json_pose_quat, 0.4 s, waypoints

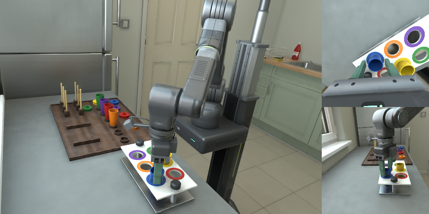R 531 331 85, 0 0 -100, -48 -88 0, 56. Base. Camera 836 800 523, -49 -78 -39, -86 50 9
{"arm": {"position": [0.531, 0.331, 0.085], "rotation": [0.001, 0.969, -0.245, 0.000], "gripper": 0.056}, "base": [0.000, 0.000, 0.000]}

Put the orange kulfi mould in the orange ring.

{"arm": {"position": [0.530, 0.319, 0.123], "rotation": [0.000, 0.969, -0.245, 0.001]}}
